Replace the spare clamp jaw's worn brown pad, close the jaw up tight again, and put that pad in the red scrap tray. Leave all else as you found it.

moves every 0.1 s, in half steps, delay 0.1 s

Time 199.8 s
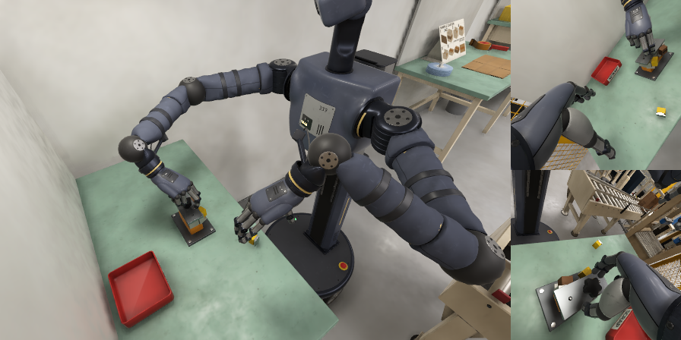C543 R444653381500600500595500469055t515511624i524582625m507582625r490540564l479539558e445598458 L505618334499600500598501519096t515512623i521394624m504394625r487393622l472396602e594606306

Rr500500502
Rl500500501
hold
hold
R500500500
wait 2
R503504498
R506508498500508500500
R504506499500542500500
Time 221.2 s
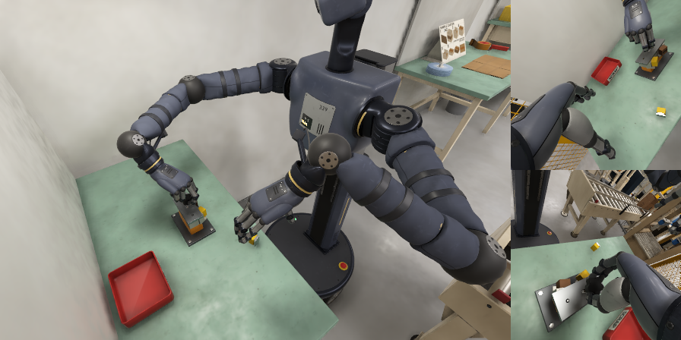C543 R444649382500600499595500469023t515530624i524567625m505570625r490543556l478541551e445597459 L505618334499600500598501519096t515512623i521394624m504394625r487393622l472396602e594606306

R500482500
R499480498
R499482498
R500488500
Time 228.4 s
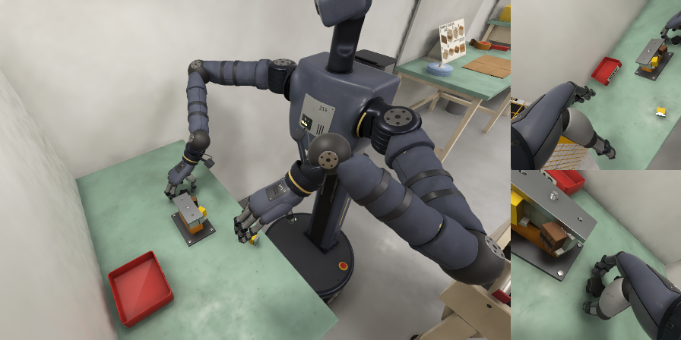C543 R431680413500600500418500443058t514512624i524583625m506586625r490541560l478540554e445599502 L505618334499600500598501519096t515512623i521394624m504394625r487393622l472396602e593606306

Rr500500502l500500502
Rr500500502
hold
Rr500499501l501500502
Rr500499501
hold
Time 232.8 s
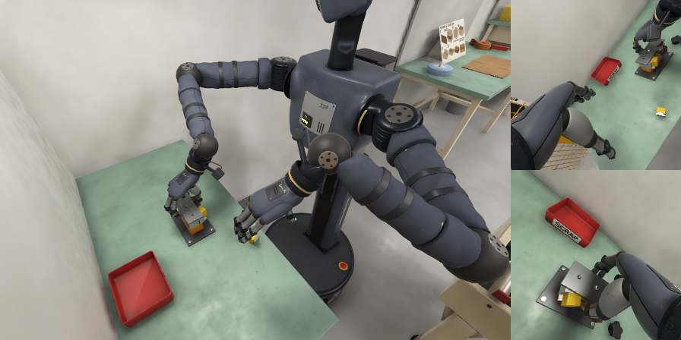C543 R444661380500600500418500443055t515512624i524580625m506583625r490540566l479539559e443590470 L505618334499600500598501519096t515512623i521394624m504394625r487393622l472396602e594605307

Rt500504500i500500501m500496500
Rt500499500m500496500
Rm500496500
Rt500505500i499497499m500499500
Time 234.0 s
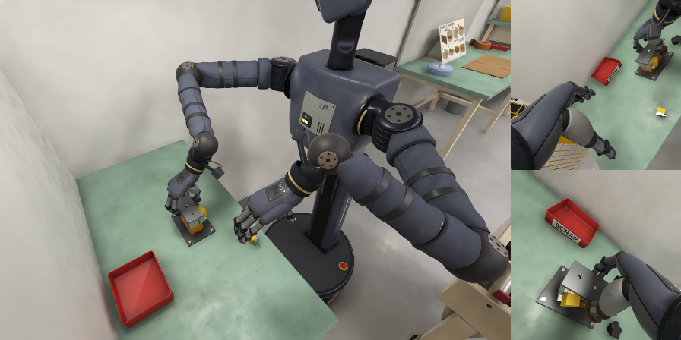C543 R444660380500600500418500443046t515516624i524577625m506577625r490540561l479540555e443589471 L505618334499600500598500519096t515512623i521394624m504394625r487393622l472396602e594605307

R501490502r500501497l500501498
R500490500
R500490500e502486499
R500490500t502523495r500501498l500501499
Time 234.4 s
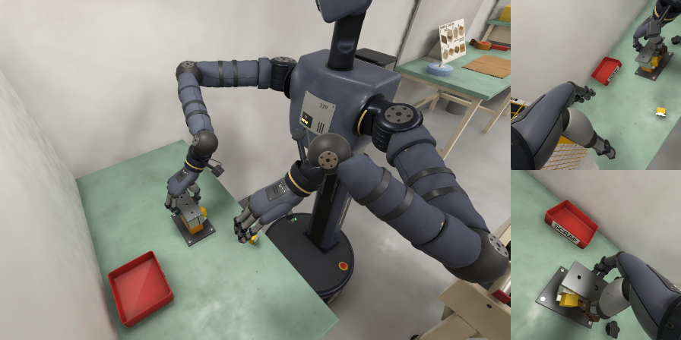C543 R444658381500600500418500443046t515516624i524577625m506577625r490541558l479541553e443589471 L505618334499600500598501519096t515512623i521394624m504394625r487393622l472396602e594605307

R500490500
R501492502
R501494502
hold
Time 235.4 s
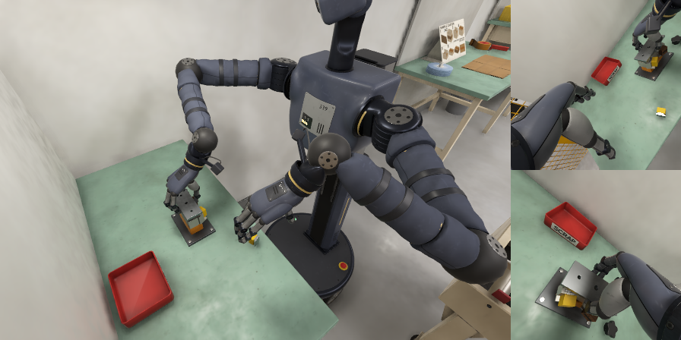C543 R444656381500600500418500443046t515516624i524577625m506577625r490542556l478542551e443586471 L505618334499600500598501519096t515512623i521394624m504397625r488395622l472396602e594605306

Lm502542453r502554450l507563471
Li498500500m502518464r502527451l505542452
Lr501505472
Ll500500482
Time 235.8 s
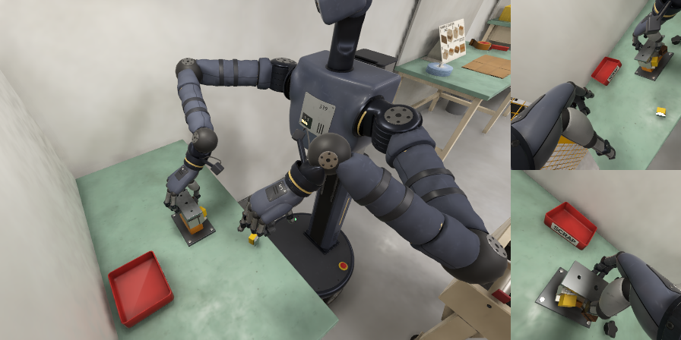C543 R444656381500600500418500443046t515516624i524577625m506577625r490542556l478542551e443586471 L505618334499600500598501519072t515512623i516396624m506455580r490460576l479462579e594605306

hold
R498490504 Lt500492501i500508501m500500499r500500499l501500498
R494472512 Lt500488501i500511501
R487464519500498500500 Lt500487501i500512501
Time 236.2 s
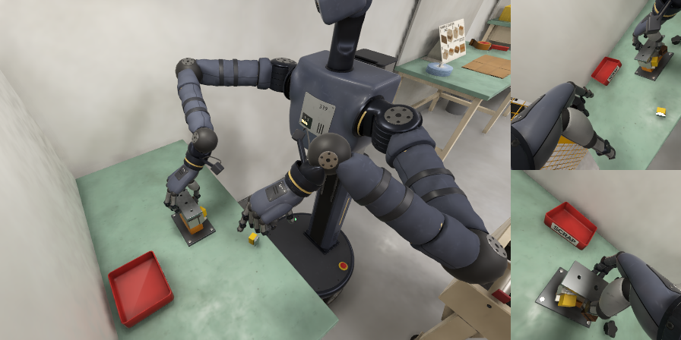C543 R444656381500600500418500443046t515516624i524577625m506577625r490542556l478542551e443586471 L505618334499600500598501519069t515511623i516397624m506456575r490460567l479462561e594605306

R478470528500490500500 Lt500487500i500513500
R468480538500484500500 Lt500487500i500514500
R458488548500480500500 Lt500487500i500513500
R455492553500480500500e504496574 L493502508500504500500t500487500i500511500
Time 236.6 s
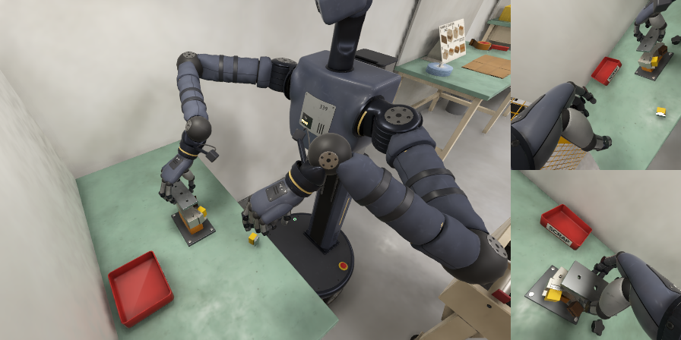C543 R439650386499600500422500438046t515516624i524577625m506577625r490542556l478542551e443584481 L505618334499600500598501519043t515493624i516414625m506456574r490460566l479461560e594605306

R453492554500480500500 L481506519500512500500t500492500i500508500m500500499r500500499l500499499
R452494553500478500500 L467510529500522500500t499500500i500502500m500501500
R452498553500478500500 L457514539500530500500t500498500i500501500m500500501
R451500551499480498500 L449516545500534500500t501492499i501510499m500500499
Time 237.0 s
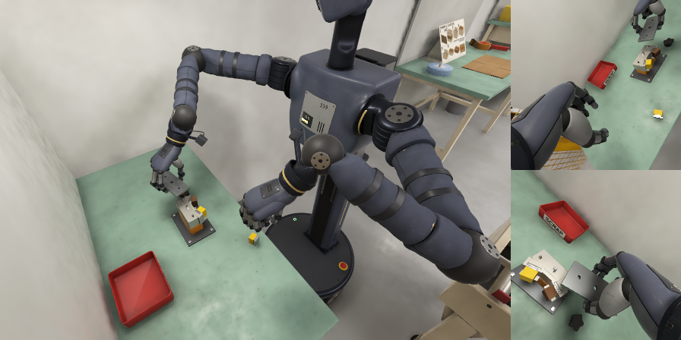C543 R429648398499600500433500426046t515516624i524577625m506577625r490542556l478542551e444584496 L501619338499600500599500510026t515482624i516425625m506456574r490460566l479461559e590606307

R452502550500480500500e514502549 L447520549500534500500t502479496i502522495m500500497r500500497l500500498
R452500550500478500500t503523495r500501500 L447520549500534500500t500497500i499503500m500500499r500500501l500500501
R449496549500478500500 L449520549500534500500t499506501i498491501m500500501
R448498551500478500500 L450520547498534501500m500500502r500500502l500500501
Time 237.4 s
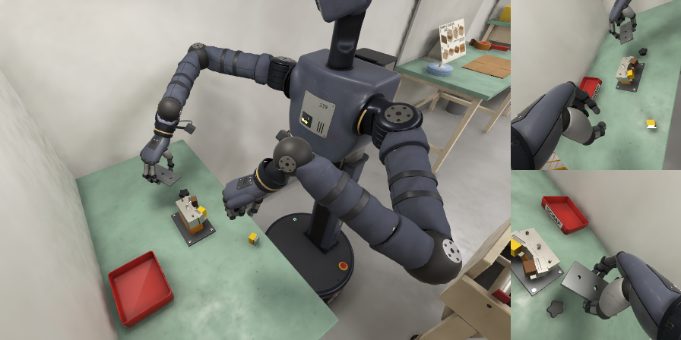C543 R419648408500600500445500417046t515516624i524577625m506577625r490542556l478542551e447585507 L490623348500600500599500485006t516470622i517440623m506457572r490460564l478461558e577610309

R449498549500478500500 L451524545498534501500
R456498542500482500500 L451524545501534502500
R468498531500486500500 L454524549501534502500
R481500519501490502500 L454522549500534500500
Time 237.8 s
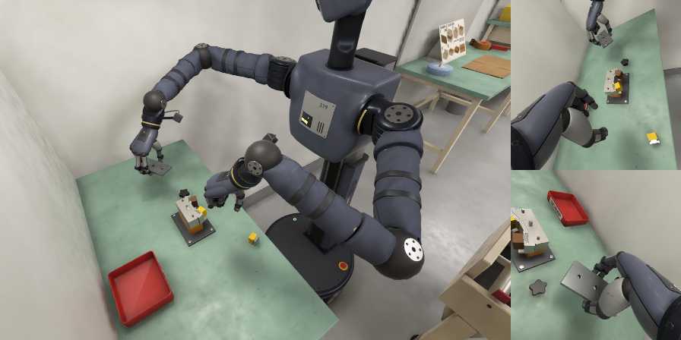C543 R408648419500600500458500409046t516516624i524577625m506577625r490543556l478542551e449587513 L479628358500600500592500460024t515480624i515426625m506457574r490460566l478461559e564613313

R491500509 L455524547500536500500
L454524546501534502500
L455524547501534502500
L455524550500534500500
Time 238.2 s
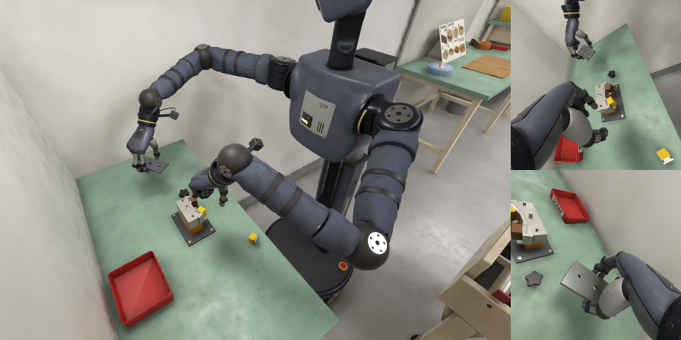C543 R406648421500600500462500407046t516516624i524577625m506577625r490543556l478542551e450588514 L469633368500600500578500438024t515481624i515426625m506457574r490460566l478461559e552616319

Rt500523495 L454522556500534500500
L451522558500534500500
L449524559498534501500
L451528555500534503500
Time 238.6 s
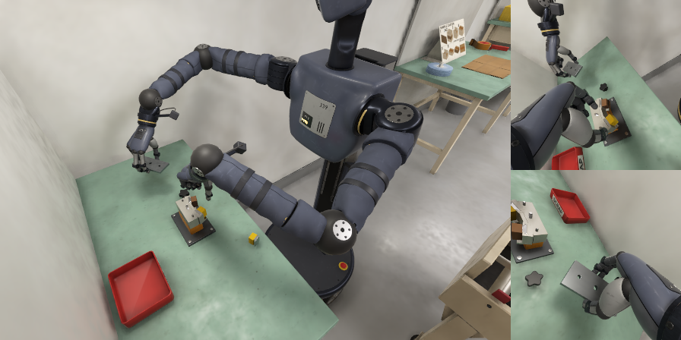C543 R406648421500600500462500408046t516516624i524577625m506577625r490543556l478542551e450588514 L459638380501600500560500420024t515481624i515426625m506457574r490460566l478461559e538617329

L457532549501534502500
L467536539501532502500
L479542525500528500500
L491544511500520500500
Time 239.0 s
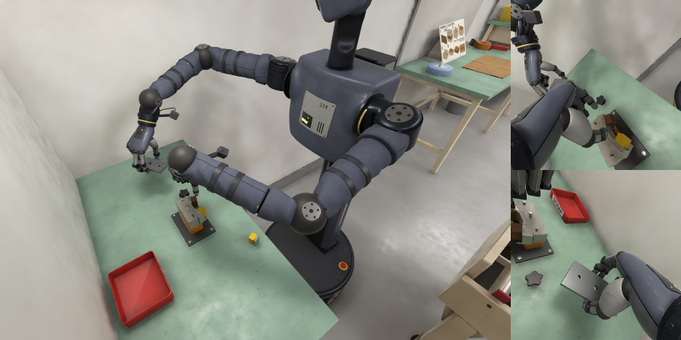C543 R406648421500600500462500408046t515516624i524577625m506577625r490543556l478542551e450588514 L449645391500600500538500407024t515481624i515426625m506457574r490460566l478461559e527617341

L497542502
L500530500
L502514499
hold
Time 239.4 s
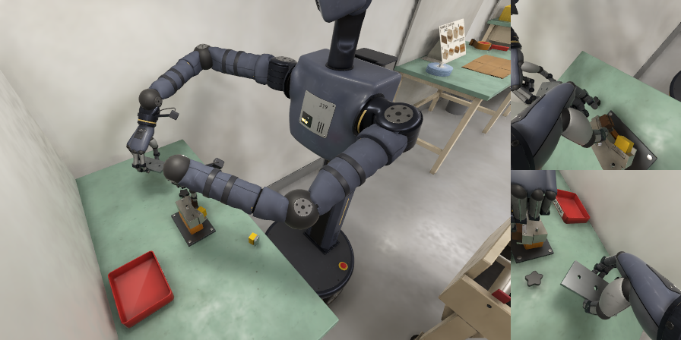C543 R406648421500600500462500408046t515516624i524577625m506577625r490543556l478542551e450588514 L448654392501600500529500404024t515481624i515426625m506457574r490460566l478461559e525620345

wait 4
L500498500
hold
hold
hold
L500508500t501496500i501502500
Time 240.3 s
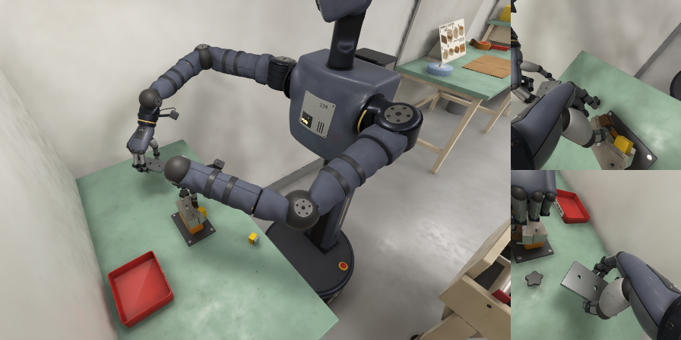C543 R406648421500600500462500408046t515516624i524577625m506577625r490543556l478542551e450588514 L448654392500600500530500405024t515481624i515426625m506457574r490460566l478461559e525620345

L499518498t501492499i501507499m500500499r500499498l501500499
L497522500t500497500i500502500m500499500r500499500l501500500
L497522500t500501500m500500501
L498520501m500500501r500500501
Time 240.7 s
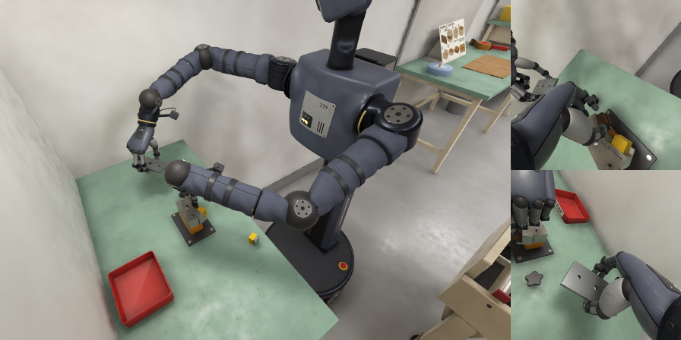C543 R406648421500600500462500408046t515516624i524577625m506577625r490543556l478542551e450588514 L447657392501600500530500405017t515475624i516430625m506457573r490459565l479461559e526621346

L500520500e502504499
L499520498t500501500
L499518498
L500512500
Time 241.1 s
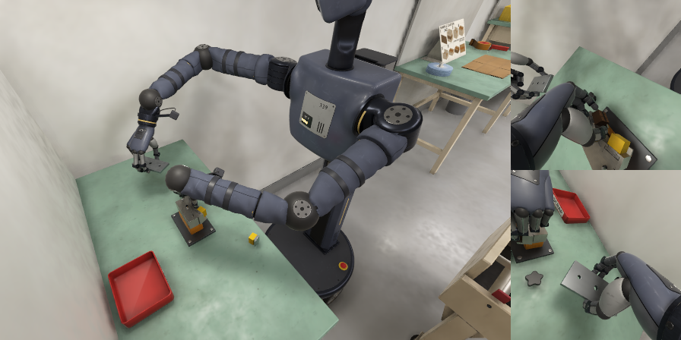C543 R406648421500600500462500408046t515516624i524577625m506577625r490543556l478542551e450588514 L447662392500600500530500405021t515478624i515428625m506457574r490459566l479461559e526623346

hold
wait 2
L500498500
L497498500
hold
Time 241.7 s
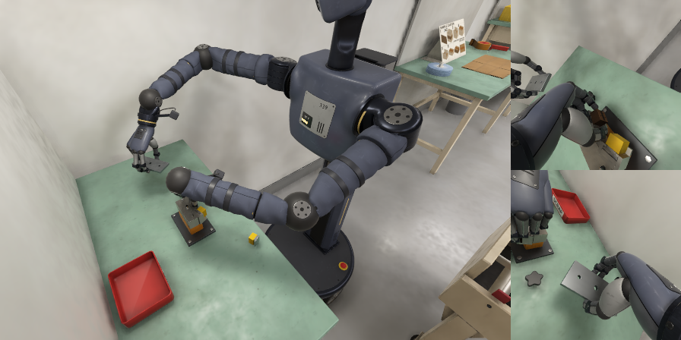C543 R406648421500600500462500408046t515516624i524577625m506577625r490543556l478542551e450588514 L447663392500600500530500405021t515478624i515428625m506457574r490459566l479461559e526623346

hold
L500500500
hold
Lt499496500i500503500
Lt499495500i500504500
hold
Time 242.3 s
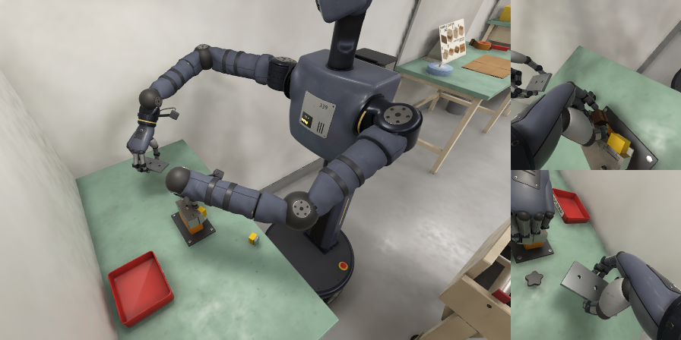C543 R406648421500600500462500408046t515516624i524577625m506577625r490543556l478542551e450588514 L446663392500600500530500405018t516477624i515429625m506457574r490459566l479461559e526623347

Lt500496500i500504500
Lt500496500i500504500
Lt500496500i500504500
Lt500496500i500504500
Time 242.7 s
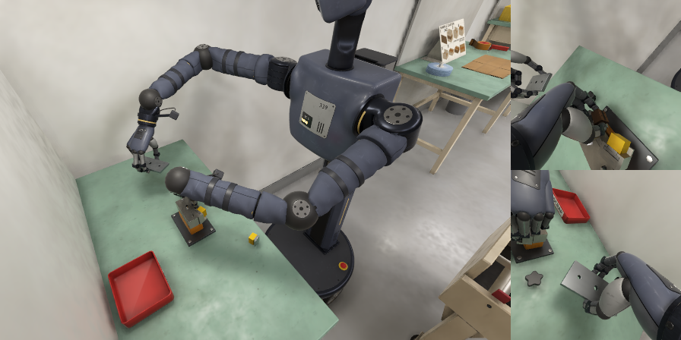C543 R406648421500600500462500408046t515516624i524577625m506577625r490543556l478542551e450588514 L446663392500600500530500405011t515471624i515434625m506457574r490459566l479461559e526623347

Lt500500499i500501500
Lt500491497i501510497m500500498r500500499l500500499
Lt502481494i503519494m500500497r500500497l500500497
Lt502475492i504524491m500500497
Lm500500497r500500497
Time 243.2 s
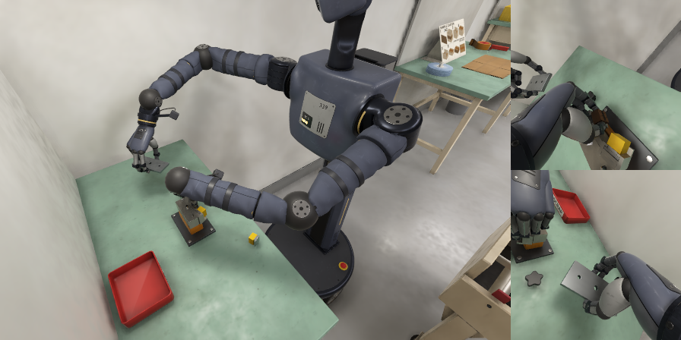C543 R406648421500600500462500408046t515516624i524577625m506577625r490543556l478542551e450588514 L446663392500600500530500405008t515470624i515436625m506457573r490460565l479460558e525623347

Lt503476491i504524491m500500497r500500497l501499498
Lm500500497l501499498
Lm500500497r500500497l501499498
Lm500500497r500500497l500500498
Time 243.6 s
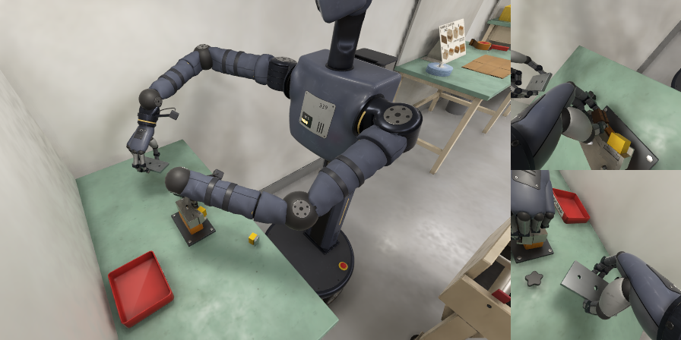C543 R406648421500600500462500408046t515516624i524577625m506577625r490543556l478542551e450588514 L446663392500600500530500405007t516469624i517436625m507456569r490460561l479460555e525623347

L504496502
L502492503m500500497r500499497l500500498
L504488505
L505486504
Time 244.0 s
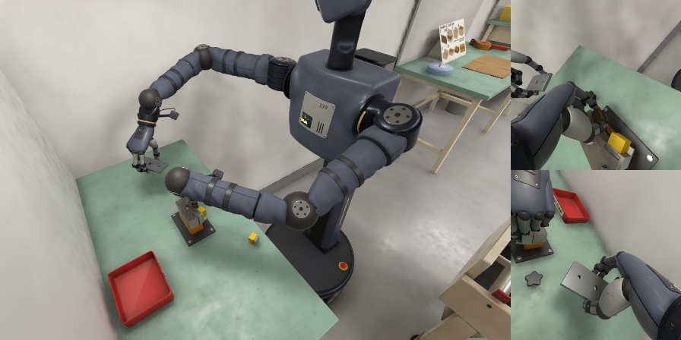C543 R406649421500600500462500408046t515516624i524577625m506577625r490543556l478542551e450588514 L446663392500600500530500405007t516468624i518436625m507456566r490460558l479460553e525623347

L505484504m500499498r499499499l500499499
L504482502
L502480503
L502482503r500498499
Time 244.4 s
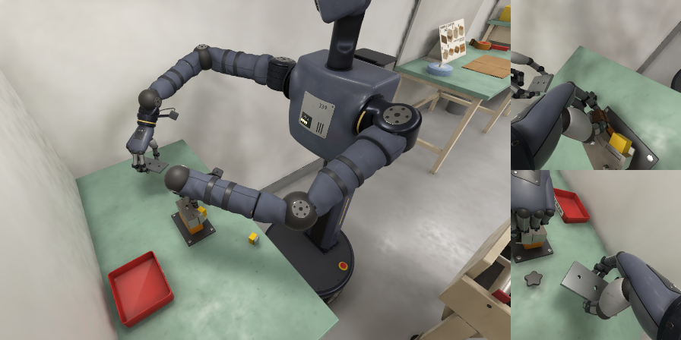C543 R405649421500600500462500408046t515516624i524577625m506577625r490543556l478542551e450588514 L446661392501600500530500405008t516468624i518436626m507456563r490458557l478459551e525622346

L502484503
L502484503
Rt502524495i500488498m499488497 L502484503
L502486503
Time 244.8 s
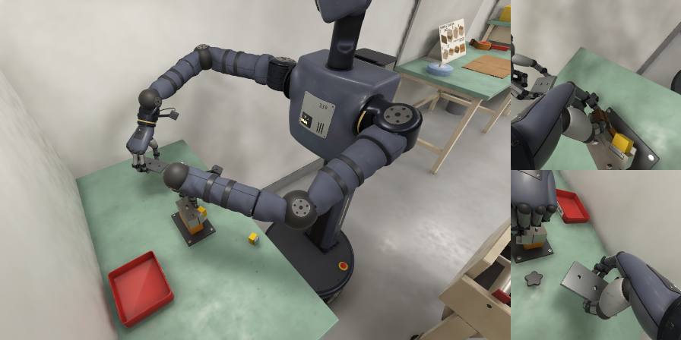C543 R406649421500600500462500408046t515516624i524577625m506577625r490543556l478542551e450588514 L446659392501600500530500405008t516468624i518436626m507455563r490457556l478458551e525621346

L501486502
L503486500t504477492
L504490502
hold
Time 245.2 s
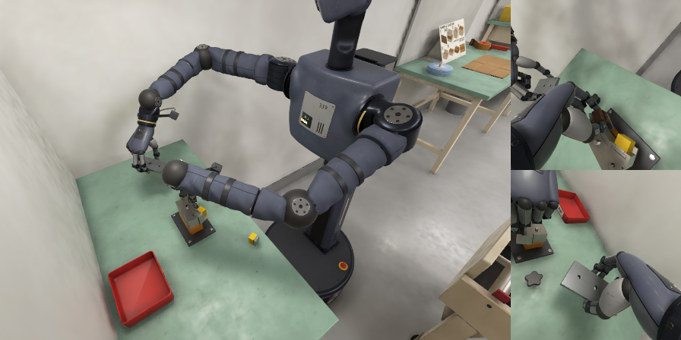C543 R406649421500600500462500408046t515516624i525577625m506577625r490543556l478542551e450588514 L446657392500600500530500405008t516468624i518436626m507455563r490457556l478458551e525620346

hold
L501494502
L501490502
L503488500
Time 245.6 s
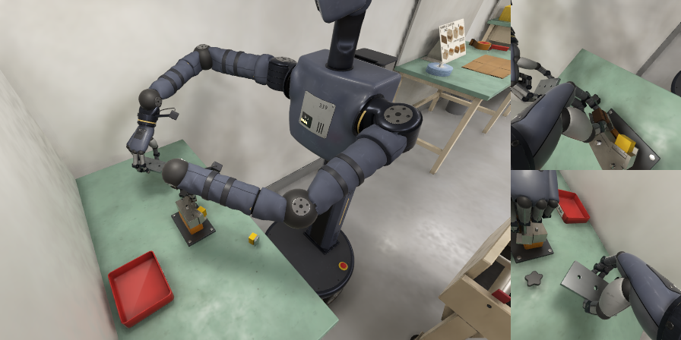C543 R406649421500600500462500408046t515516624i525577625m506577625r490543556l478542551e450588514 L446656392500600500530500405008t517469624i518436626m507455563r490457556l478458551e525620346

L503488500
L502490499
L500492497
hold
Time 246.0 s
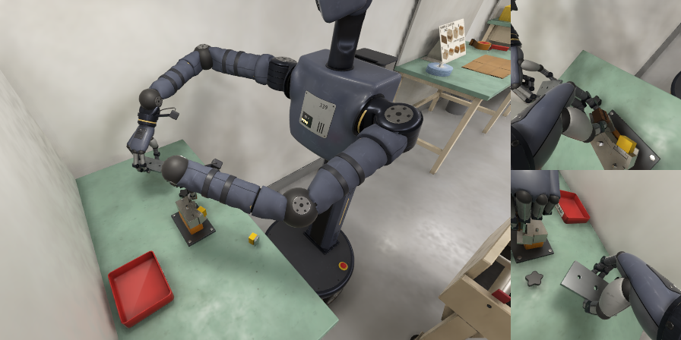C543 R406648421500600500462500408046t515516624i525577625m506577625r490543556l478542551e450588514 L446654392500600500530500405008t517469624i518436626m507455563r490457556l478458551e524619346

hold
hold
L502484496500492500500
L502470489500482500500
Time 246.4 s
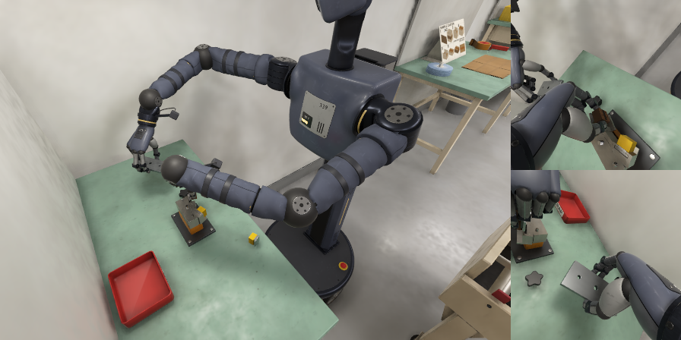C543 R406648421500600500462500408046t515516624i525577625m506577625r490543556l478542551e450588514 L446653392501600500530500405008t517469624i518436626m507455563r490457556l478458551e524619346

L503466478500474500500
L503472470500468500500
L499484461500466500500
L494494455500466500500e524496468
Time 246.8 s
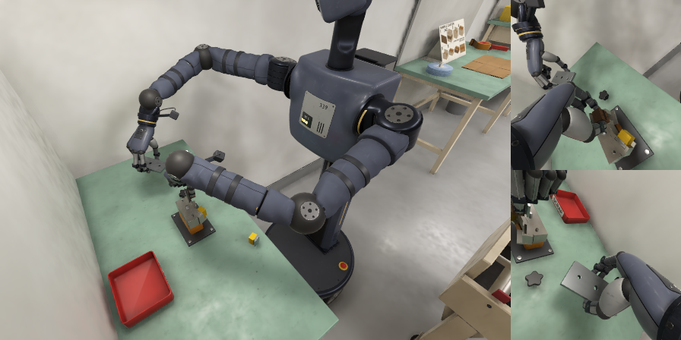C543 R406648421500600500462500408046t515516624i525577625m506577625r490543556l478542551e450588514 L447647387500600500549500413008t517469624i518436626m507455563r490457556l478458551e527618341

Re501492502 L491500447500466500500
L489500441500466500500
L487500435498466501500
L488504432498466501500
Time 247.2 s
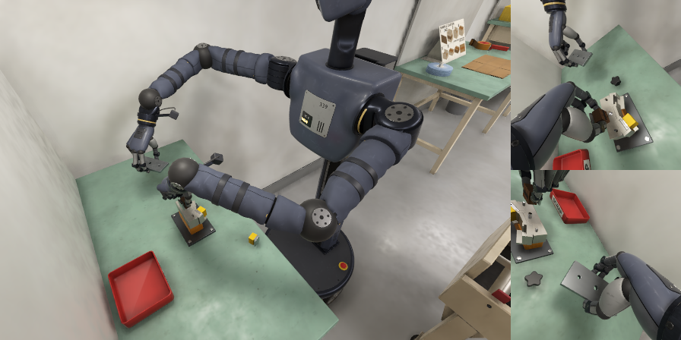C543 R406648421500600500462500408046t515516624i525577625m506577625r490543556l478542551e450587514 L444647375501600500569500428008t517469624i518436626m507455563r490457556l478458551e532616335

L485502432500466500500
L484502430500466500500
L480500433498464501500
L480500435498464501500
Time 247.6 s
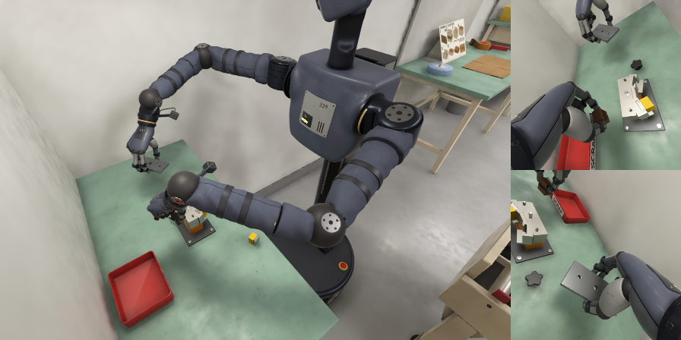C543 R406649421500600500462500408046t515516624i525577625m506577625r490543556l478542551e450587514 L441648360500600500585500448008t517469624i518436626m507455563r490457556l478458551e536616331

L480500435500466500500t504477491i501525490
L478500437500466500500
L477502438500466500500
L474506440498466501500t501477491i504523491
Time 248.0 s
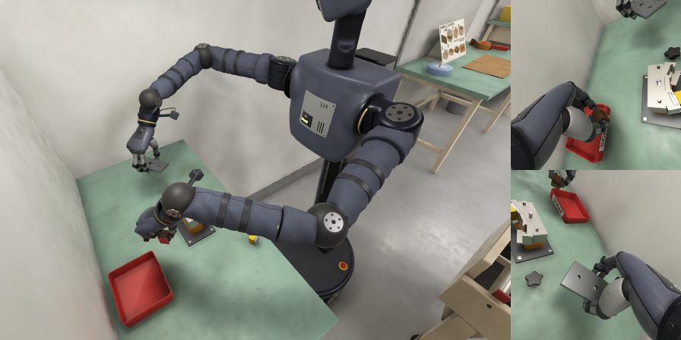C543 R406648421500600500462500408046t515516624i525577625m506577625r490543556l478542551e450587514 L436648346501600500596499472008t520469624i515436625m507455563r490457556l478458551e536614330

L470516435498466501500
L466524433498466501500
L467532438498466501500t498478492
L469538444498466501500
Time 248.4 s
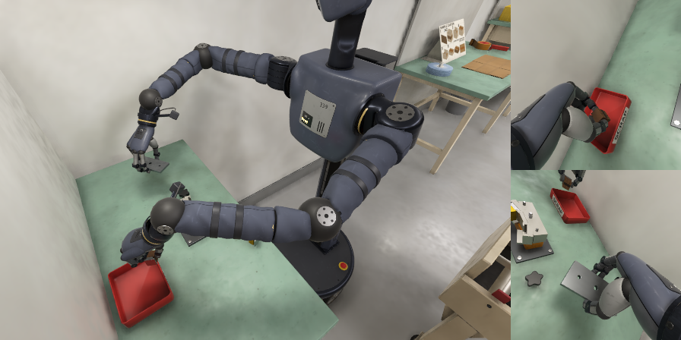C543 R406648421500600500462500408046t515516624i525577625m506577625r490543556l478542551e450587514 L429652332500600500600500497007t521468624i515436625m507455563r490457556l478458551e533613332

Rt503524495i498488498 L477544458498466501500
L483548473498468501500
L493558488498478501500
L501564494t498478491i504524490
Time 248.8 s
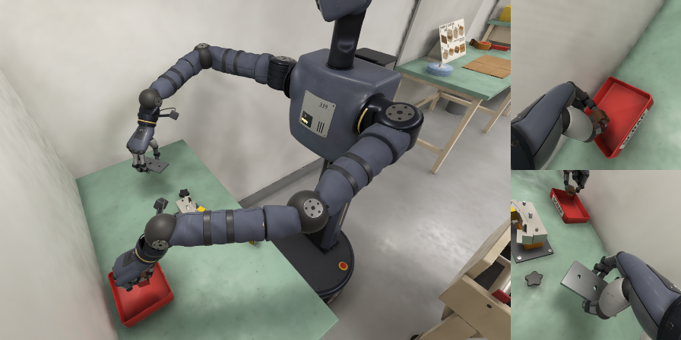C543 R406648421500600500462500408046t517516624i524577625m505577625r490543556l478542551e450587514 L424662324500600500598500520008t519468624i515436625m507455563r490457556l478458551e528613338

L503560500
L502546503
L501528502
L502516499
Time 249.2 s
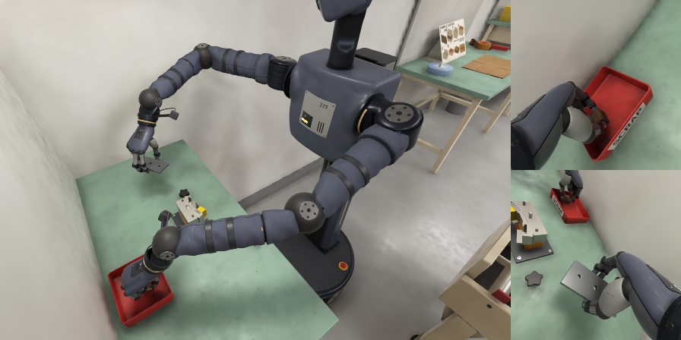C543 R406648421500600500462500408046t517516624i524577625m505577625r490543556l478542551e450587514 L425673324500600500598500522008t517469624i515437625m507455563r490457556l478458551e527618341

Rt500524495m500489497 L502512499
L502512499
L500508500
hold
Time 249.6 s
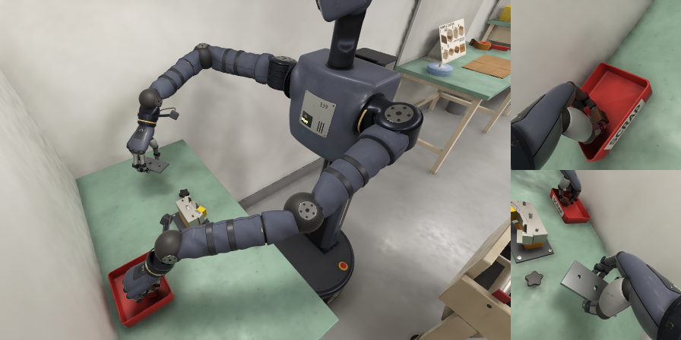C543 R406648421500600500462500408046t516516624i524577625m506577625r490543556l478542551e450587514 L425676324500600500598500522008t516469624i515437625m507455563r490457556l478458551e527619342

hold
hold
Lt500488496i502512496
Lt501500500i500501500
Lt500501500i500498500
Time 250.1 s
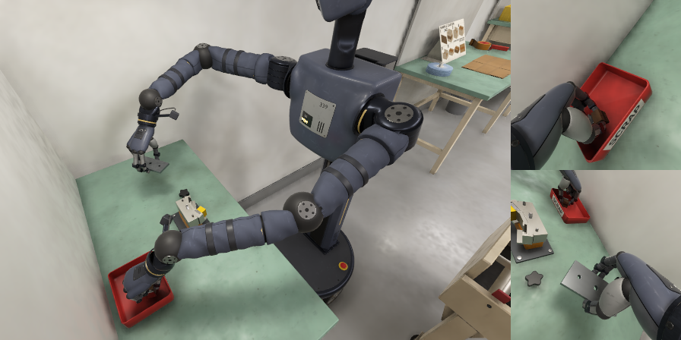C543 R406648421500600500462500408046t516516624i524577625m506577625r490543556l478542551e450587514 L425676324500600500598500522009t516470624i515436625m507455563r490457556l478458551e527619343

Lt500502500i500497500
Lt500503500i500497500
Lt500509500i500492500m500501503r500501502l500501502
Lt499509500i500492500m500501506r500502505l500501504
Lr500501504l500501503
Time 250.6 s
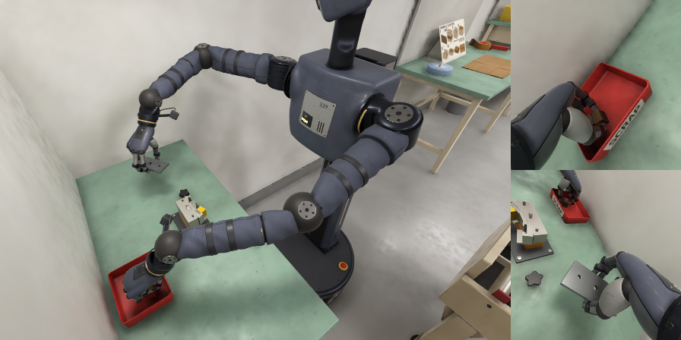C543 R406648421500600500462500408046t516516624i524577625m506577625r490543556l478542551e450587514 L425676324500600500598500522016t516474624i515431625m507456563r490457556l478459552e527619343

Lm500500506r500503504l501501505
Lm500500506r500502504
Ll501501504
Lr500500502l500500502
